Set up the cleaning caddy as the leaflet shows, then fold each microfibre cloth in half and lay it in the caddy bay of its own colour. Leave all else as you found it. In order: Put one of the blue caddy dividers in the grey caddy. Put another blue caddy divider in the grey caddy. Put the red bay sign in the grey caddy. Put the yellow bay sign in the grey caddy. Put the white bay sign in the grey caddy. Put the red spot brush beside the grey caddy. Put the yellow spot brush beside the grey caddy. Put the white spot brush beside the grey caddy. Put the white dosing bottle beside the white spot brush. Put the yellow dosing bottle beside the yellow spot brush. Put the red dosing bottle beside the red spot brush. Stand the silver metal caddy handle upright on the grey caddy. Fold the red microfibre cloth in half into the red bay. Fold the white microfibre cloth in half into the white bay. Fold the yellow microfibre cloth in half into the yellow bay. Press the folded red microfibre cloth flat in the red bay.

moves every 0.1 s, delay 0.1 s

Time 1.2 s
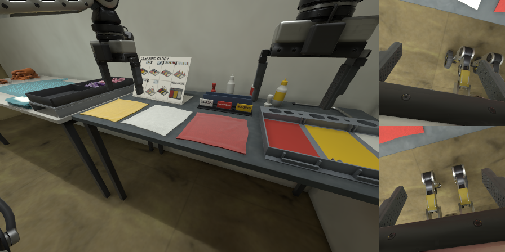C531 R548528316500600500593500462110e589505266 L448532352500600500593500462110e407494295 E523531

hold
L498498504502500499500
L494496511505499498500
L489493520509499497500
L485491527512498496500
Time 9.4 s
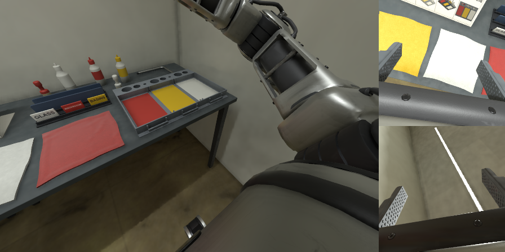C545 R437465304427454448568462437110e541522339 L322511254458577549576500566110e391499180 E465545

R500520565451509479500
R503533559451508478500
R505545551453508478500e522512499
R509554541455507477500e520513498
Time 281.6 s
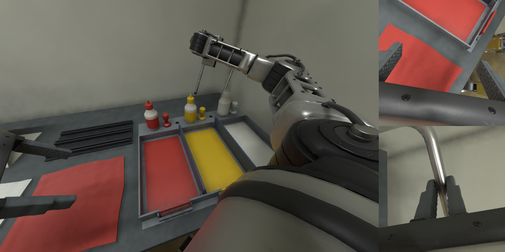C540 R535540428552534578525406523015e563537342 L442563284546581536562500422109e386546205 E455540

R467500503500495500500 B500500475
R467500503500495500500 B500500475
R466499502500495500500 B500500475
R465499502500495500500 B500500476
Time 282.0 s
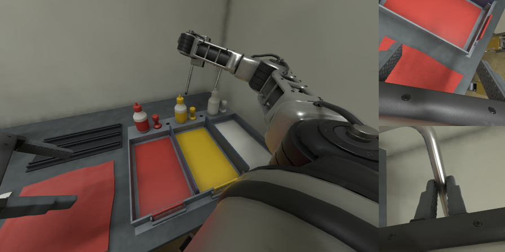C540 R522541429547534581523406525015e555537344 L442563284546581536561500421109e386546207 E455540

R465499501500495500500 B500500476
R466500500501495500500 B500500476
R467500500501495501500 B500500477
R467500500500495500500e479496502 L499500500e500501500 B500500478
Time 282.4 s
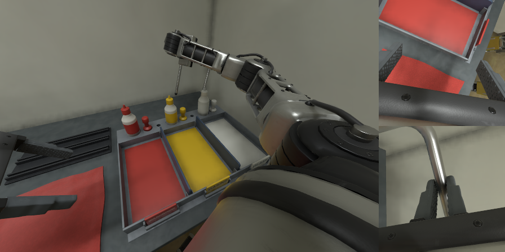C540 R506540429541533585521406527015e544537347 L442563284546581536561500421109e386546206 E455540

R467499499500496500500 L499500499500499500500 B500500478
R469499498500496500500 L499500499 B500500479
R471500498500495500500 L499500499 B500500480
R471500497500495500500 L499500499 B500500482
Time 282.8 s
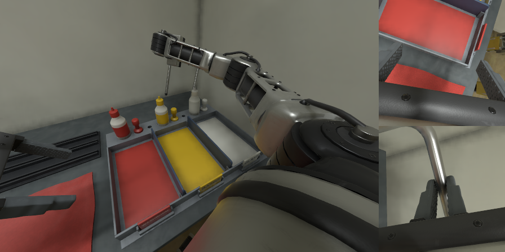C540 R492540429535533588520406528015e535536347 L442563284545581536562500422109e386546205 E455540

R472500497500496500500 L499500498 B500500483
R473500497500497500500 L499500498500499500500 B500500484
R476500497500497500500 L499500499 B500500485
R478500496500497500500 L499500499 B500500486
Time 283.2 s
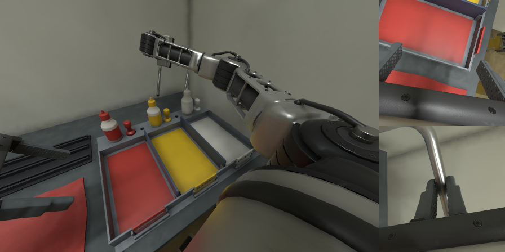C540 R480540428530533590518406529015e527536346 L441563283545581536563500422109e386546205 E455540

R480499497500497500500 L499500499 B500500488
R481499497500497500500 L499500498500499500500 B500500490
R483500497500497500500 L498500498 B500500491
R485500497 L498500498 B500500493
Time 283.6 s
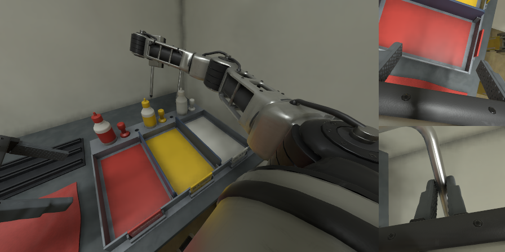C540 R471540426526533591517406530015e520535345 L441563283545581537563500423109e386546204 E455540

R488500498500498500500 L498500498 B500500494
R489499498 L498500498500499500500 B500500496
R492499498500499500500
R493499498500499500500 L499500498500499500500
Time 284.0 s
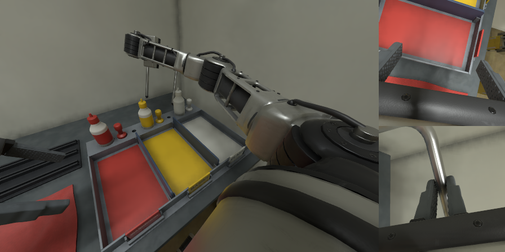C540 R466540426523533591516406530015e517535344 L440563282545581537564500423109e385546203 E455540

R495500499 L498500498
R496500499500499500500
hold
hold
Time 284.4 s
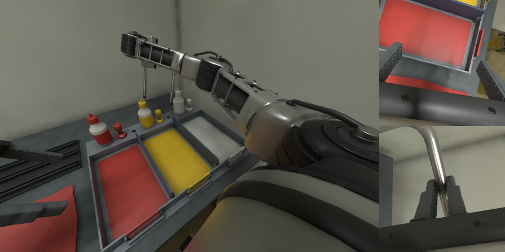C540 R463540425522533592515406531015e515535344 L439563282544581538565500424109e385546202 E455540

hold
E507498
E528494
E555488
E572485
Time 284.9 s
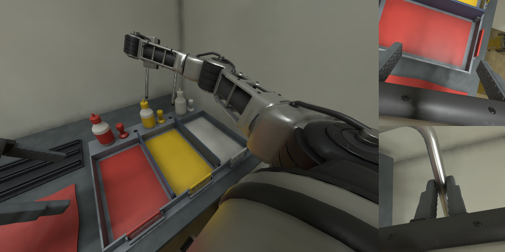C540 R469541426525533591516406530015e518535343 L441563283545581536562500422109e384547205 E457540

E568486
hold
hold
hold
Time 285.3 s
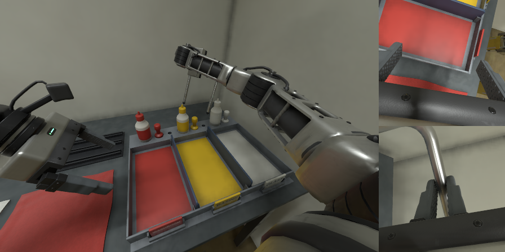C537 R519542427547533582523406525015e546536335 L456564296553581524541500409109e382548235 E471537

hold
hold
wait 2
R497498499501497499500
R494497497503494498500
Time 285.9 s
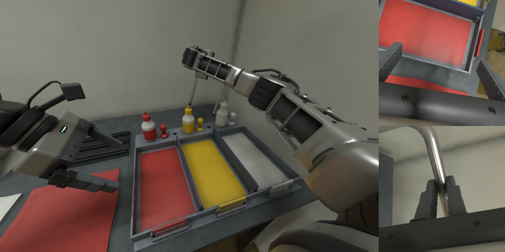C536 R528542426550533580524406524015e551537332 L459564298554581521536500407109e382548240 E474536

R492495496505491497500
R489494496506489496500
R487494495506488496500
R486493494507488496500
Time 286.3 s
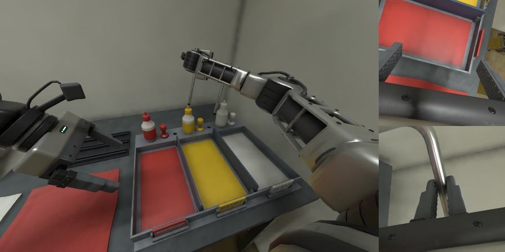C536 R525540425543527586519404521015e557538332 L459564298554581521536500407109e382548240 E474536

R486493494507488496500
R486494494506487495500
R486495493506487495500
R486494491506488496500
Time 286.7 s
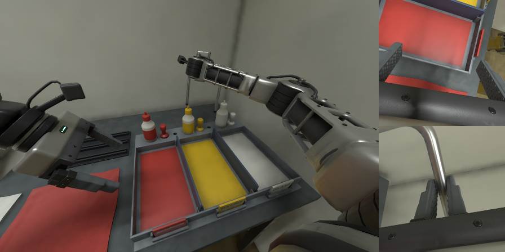C536 R518537422525515596508401513015e564540331 L459564298554581521536500407109e382548240 E474536

R485495491506487497500
R485497490505486498500
R485499488503486499500
R485500487502486500500
